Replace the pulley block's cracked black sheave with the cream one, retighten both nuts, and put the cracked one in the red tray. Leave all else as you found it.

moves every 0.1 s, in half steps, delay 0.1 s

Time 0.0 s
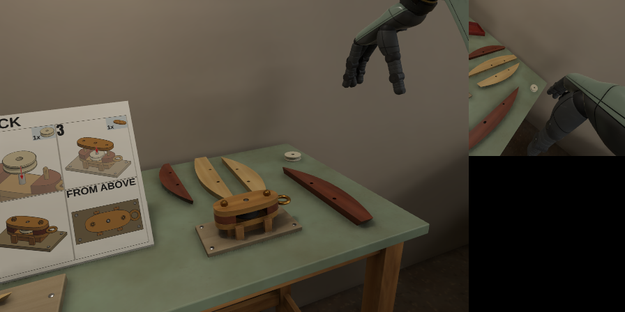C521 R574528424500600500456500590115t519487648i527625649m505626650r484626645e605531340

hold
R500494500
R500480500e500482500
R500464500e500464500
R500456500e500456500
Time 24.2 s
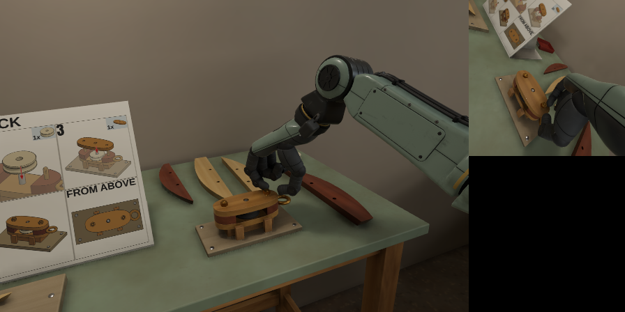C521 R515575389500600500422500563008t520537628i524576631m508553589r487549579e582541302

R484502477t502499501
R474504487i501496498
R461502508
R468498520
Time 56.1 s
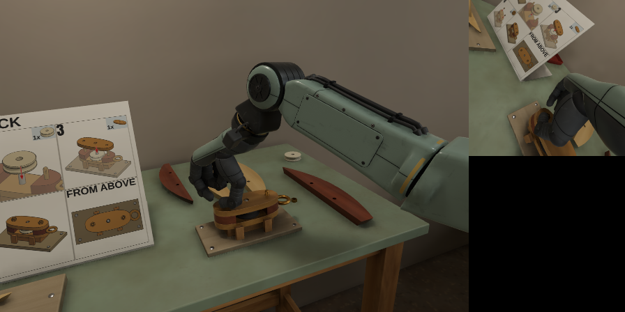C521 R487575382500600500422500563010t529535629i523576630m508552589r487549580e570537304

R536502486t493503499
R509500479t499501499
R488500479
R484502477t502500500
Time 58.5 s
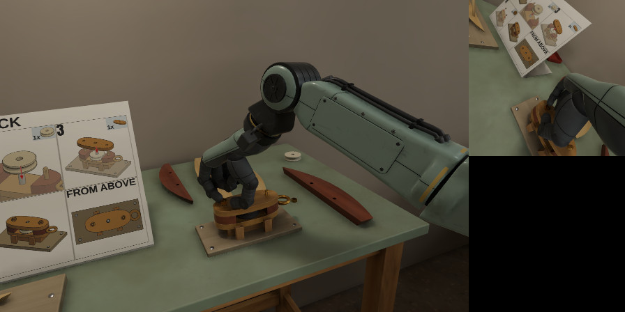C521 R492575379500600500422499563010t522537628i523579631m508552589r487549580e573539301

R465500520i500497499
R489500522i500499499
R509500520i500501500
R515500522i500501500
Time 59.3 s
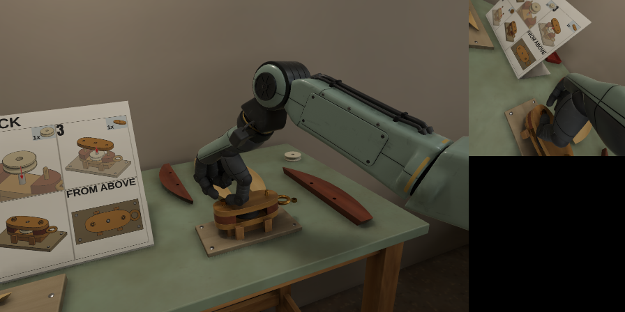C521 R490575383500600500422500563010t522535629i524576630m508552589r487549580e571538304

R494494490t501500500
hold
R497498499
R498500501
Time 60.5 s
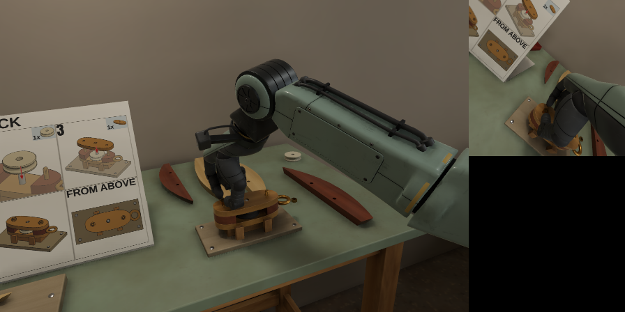C521 R490574381499600500459500591008t522537629i524576630m508552589r487549580e569539299

R501500497501564497500
R501498497501556497500
R501498497499538498500
R499500498500516500500
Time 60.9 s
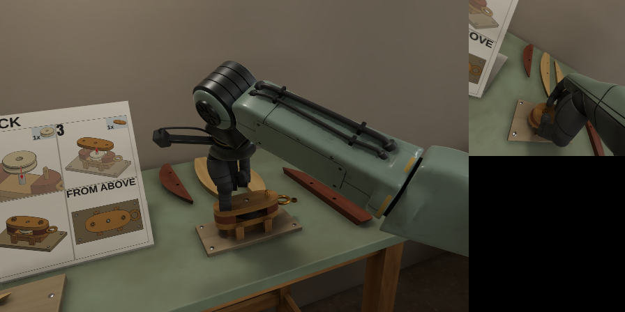C521 R491574380499600500505500600009t522537629i524576630m508552589r487549580e561536299

R500500500
hold
Ri500499500
Rt500503500i500496500
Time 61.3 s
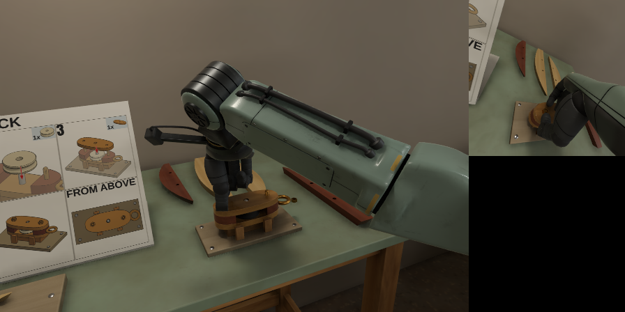C521 R491574380499600500512500599009t522537629i524576630m508552589r487549580e560535300

Rt500504500i500495500
Ri501495500
Rt500502500i501495500
Rt500502500i501495500
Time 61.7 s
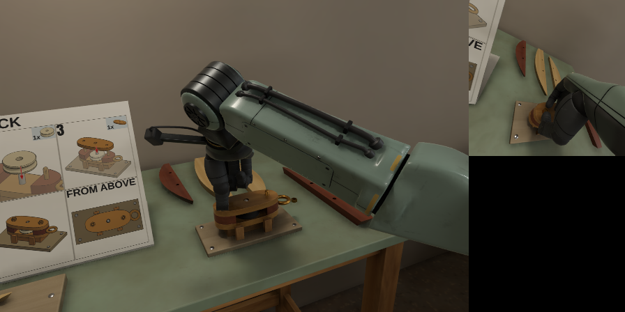C521 R491574380499600500512500599002t522540629i524571631m508552589r487549580e560535300

Rt500503500i500495500
Rt500503500i499500500
Rt500501500
Rt501502498i501496498r500500499
Rt501505497i502492496m500500497r500500496
Rt501508495i502489494m500500496
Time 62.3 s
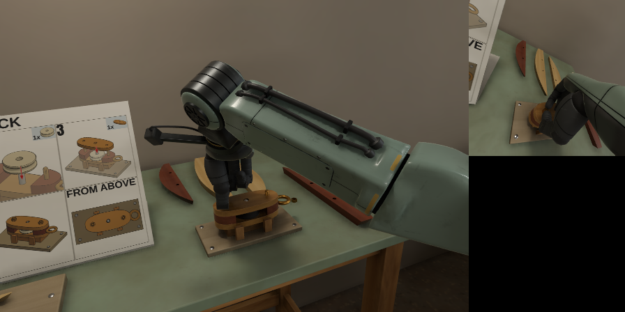C521 R491574380499600500512500599000t522543629i524569631m508552589r487549580e560535300

Ri502490495r500500496
R500502500499484498500t501510496m500500496r500500497
R500502500499462498500m500500496r500500497
R498504501500446500500i501490495m500500496r500500497
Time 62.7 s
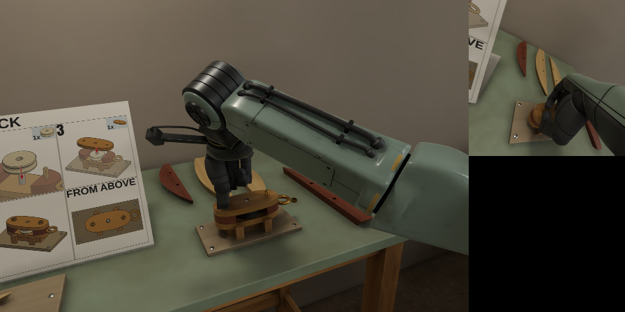C521 R491574380500600500507500600000t522542629i525568631m508552585r487549575e560535300

R498504501501436502500t501509495m500500496r500501497
R498504501500432500500
R498504501500432500500m500500496r500501497
R498504501500432500500
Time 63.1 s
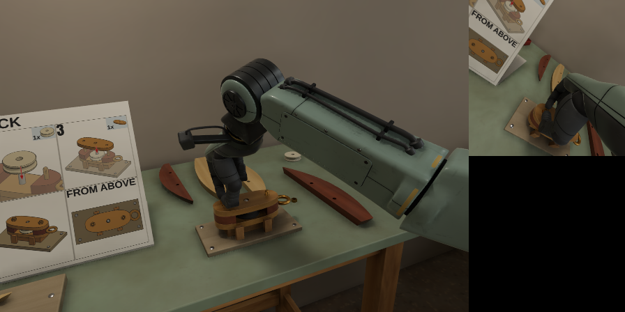C521 R490574381501600500457500590000t523542629i524568631m508552579r487550571e569539300

R498504501500434500500
R497504499499434503500m500502498r500501498
R497504499498434501500
R497504499500434500500
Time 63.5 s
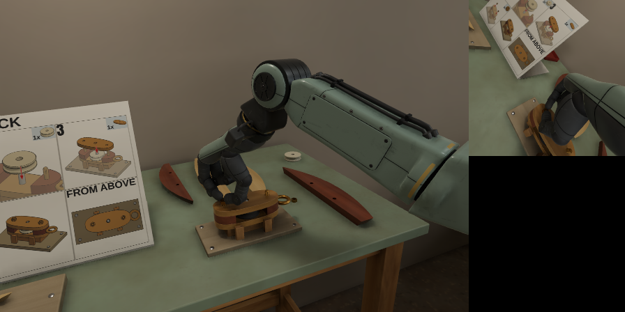C521 R490574381500600500422500562000t522542629i524568631m508553577r487550569e571538303

R497504499500432500500
R496504498498430501500
R496504498498428501500
R498504497500424500500
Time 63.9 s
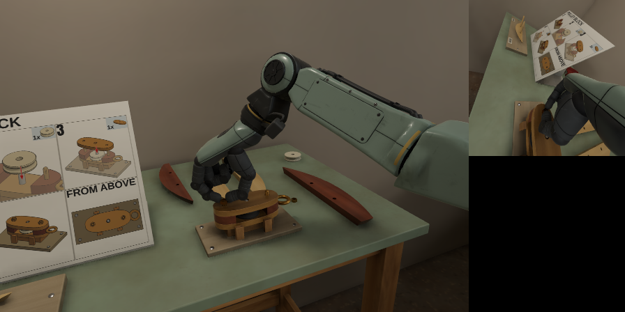C521 R489574381500600500401500516000t522542629i524568631m508554575r487551567e569533313

R498504497500424500500
R498504497499424498500
R498504497497430499500
R499502498497438499500
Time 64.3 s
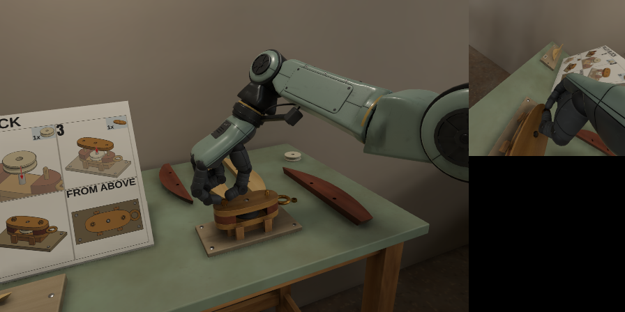C521 R489574381500600501409500459000t522542629i524568631m508554575r487551567e562523326

R499500498500452500500
R499498498500464500500
R501492497499476498500
R500486500499486498500
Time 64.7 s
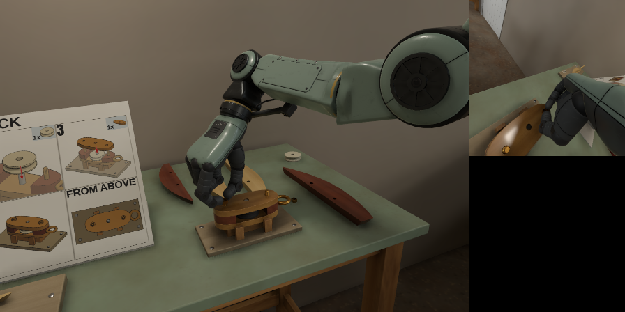C521 R488574380499600500431500427000t522541629i524568631m508554575r487551567e555511335

R500482500500490500500
R500478500
R500482500500498500500
hold
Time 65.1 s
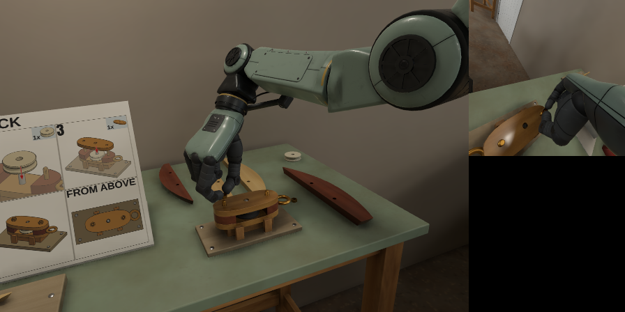C521 R489569380500600500438500422000t522541629i524568631m508554575r487551567e553508337

R500498500
hold
hold
R492494509500510500500
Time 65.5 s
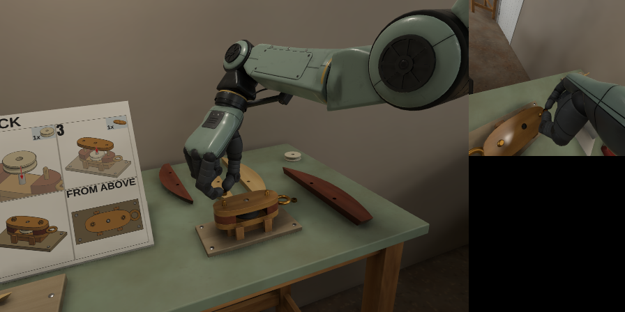C521 R489569380500600500438500422000t522541629i524568631m508554575r487551567e553508337

R483490519500520500500
R478496526500528500500
R476506530500532500500
R476510530500534500500
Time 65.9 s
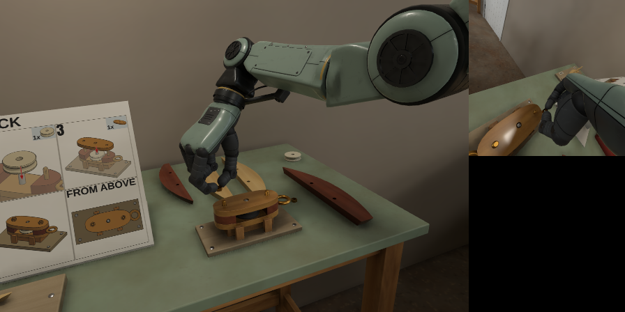C521 R485568384500600500428500431000t522541629i524568631m508554575r487551567e553507338

R476510527503534501500
R478512526503534501500
R479512523501534502500
R479512523501534502500
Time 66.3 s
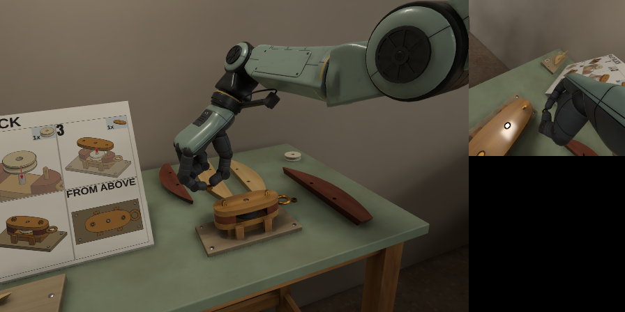C521 R480570390501600500413500452000t522541629i524568631m508554575r487551567e553506339

R481516522501536502500
R482518522503536501500
R483522519503534501500
R484526516501534502500
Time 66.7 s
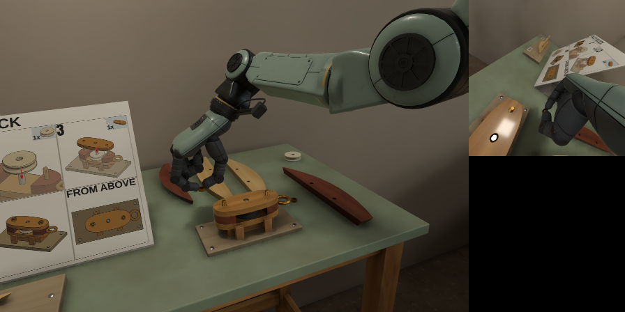C521 R476574395500600500403500477000t522541629i524568631m508554575r487551567e553508337

R486528515501534502500
R489532513502534499500
R493536511502534499500
R493538508503534501500
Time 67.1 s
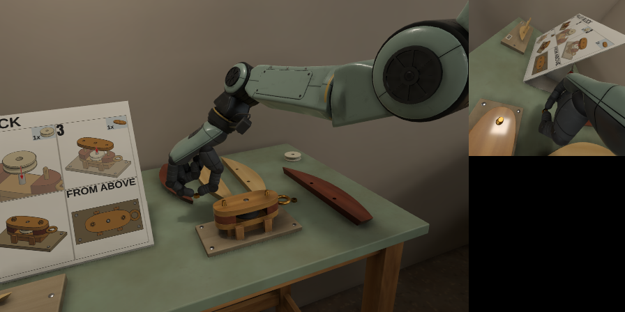C521 R473580399500600499400500503000t522541629i524568631m508554575r487551567e553511334

R494538506501530502500
R497536502501524502500
R498530501503516501500
R500526500502508499500
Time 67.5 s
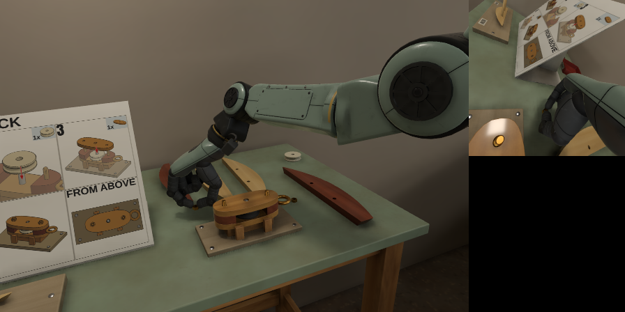C521 R472588400500600499403500525000t522541629i524568631m508554575r487551567e554514331

R502524499
hold
hold
R500500500
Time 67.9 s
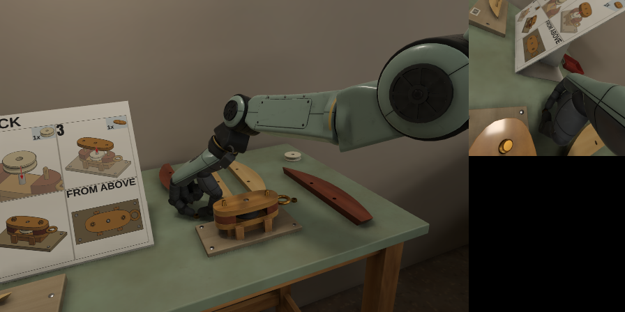C521 R472593400500600500404500528000t522541629i524568631m508554575r487551567e553514331

hold
Rt501508496i502493496r500501500
Rt500503499i500497499r500501500
Rt500499500i500501500r500499500
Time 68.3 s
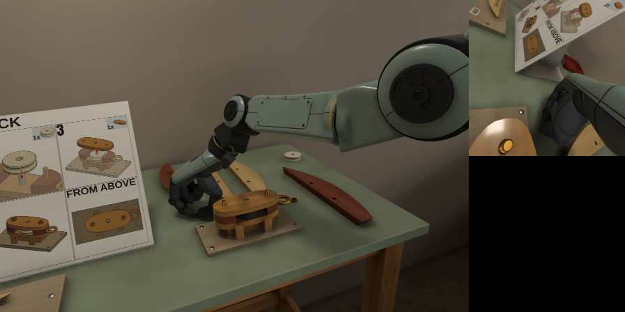C521 R472593400500600500404500528000t522541629i525568631m508554575r487551567e553514331

Rr500499500
Rt500498500i500502500
Rt500497500i499505500m500499504r500499503
Rt500494500i499508500m500498508r500499506
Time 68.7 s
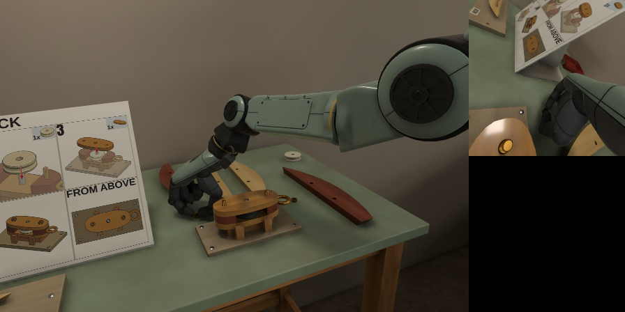C521 R472593400500600500404500528002t522541629i525569631m508554575r487551567e553514330

Rt500496500m500498509r500497508
Rt500498500m500499508r500499507
Rm500500506r500500506
R499496498t500501500
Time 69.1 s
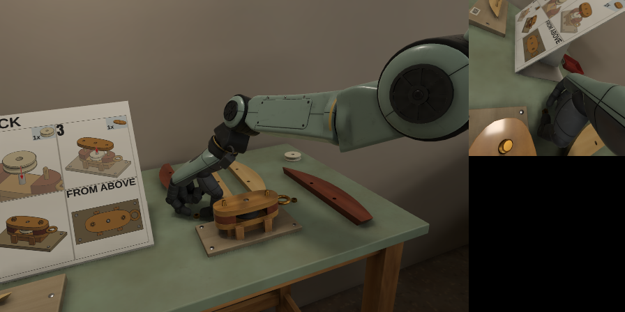C521 R472593400500600500404500528009t522536629i524576631m508552585r487548576e553514330

R500476500500506500500m500501502r500500502
R502456499500512500500
R508448493500518500500m500500501r500500501
R515448489500526500500
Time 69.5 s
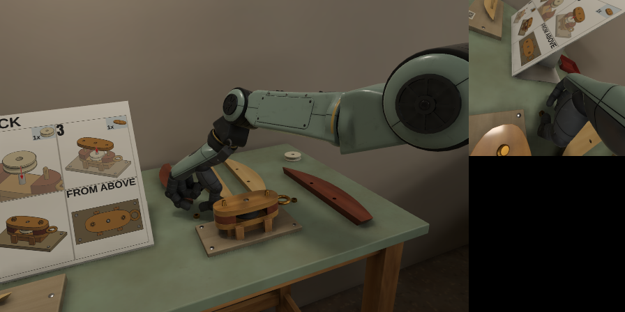C521 R472588400500600500405500533009t522537629i524577631m508553589r487549579e555517328

R519448489500530500500
R526450485500534500500
R535454480499538498500
R544456475499544498500
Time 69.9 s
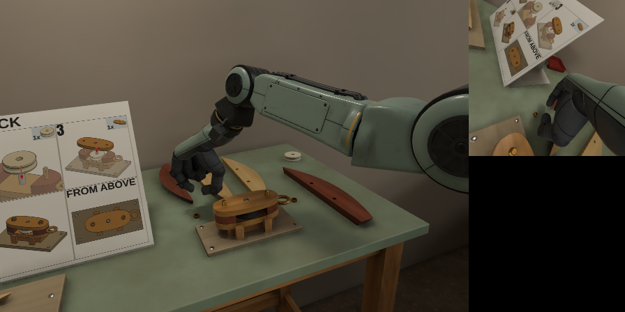C521 R477575397499600500417499556009t522537629i524577631m508552589r487549580e561528317

R554456469499550498500
R564458464499554498500
R568462462499552498500
R566468463499546498500
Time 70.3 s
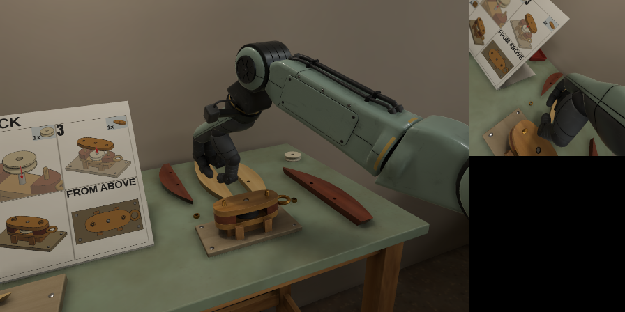C521 R488566391499600500440499580009t522537629i524577631m508552589r487549580e566534308

R552486470499534498500
R535502480498522497500
R517506490498510497500
hold
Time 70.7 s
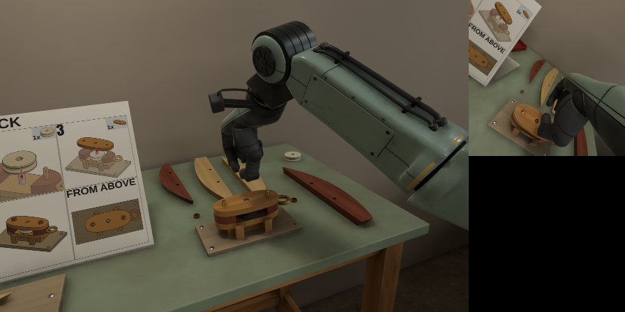C521 R500562384499600500464499593009t522537629i524577631m508552589r487549580e570539301

hold
hold
hold
Rt501496505i499506507m500500506
Rt500481517i500521518m499506527
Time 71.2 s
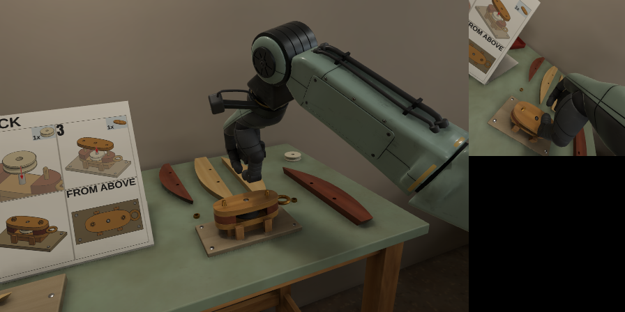C521 R500562384500600500465500594009t522537629i524577631m508552589r487549580e571539301

Rt501468520i503537518m498533551
Rt500459512i504536509m498560551
Rt498472504i507524501m498558532
Rt497484499i505511499m503535508
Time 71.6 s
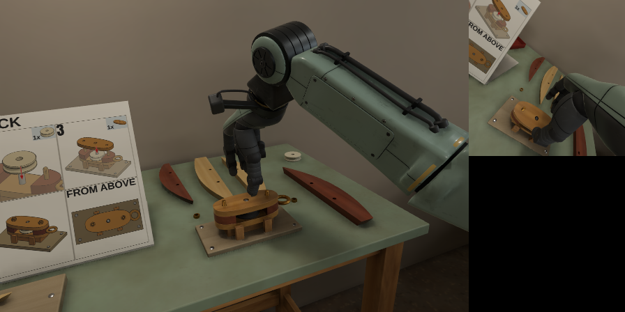C521 R500563384500600500465500594074t523505649i525614651m505582642r487549580e570539301

Rt497493499i504505499m503520500
hold
hold
R500508500t500503501i500498500m500497499
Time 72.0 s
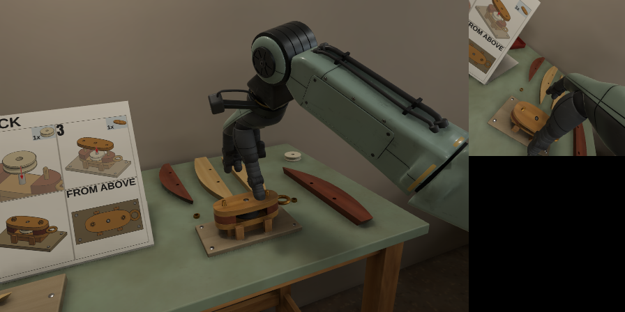C521 R500562384500600500465500594115t519487647i531624650m508625650r487549580e570539301

R500516500t500507501i500495500m500492499
R500524500t500510501i500493500m500489500
R499530498t500511501i500494499m500489501
R499532498m500489500
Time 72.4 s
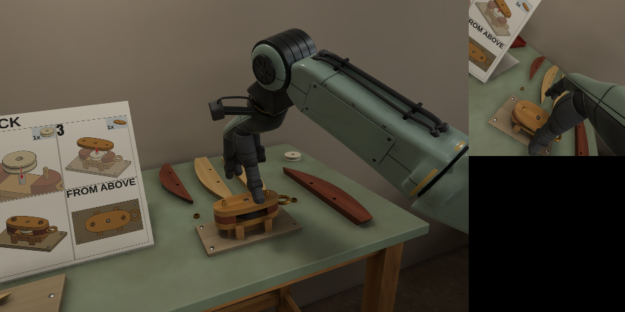C521 R500566384500600500465500594105t519493648i530616652m508617649r487549580e571539300

R500530500t500505499i500495499m500489500
R500524500t500503498i500493499m500495499
R500518500t500506499i500491499m500495500
R500510500t500503500i500497500
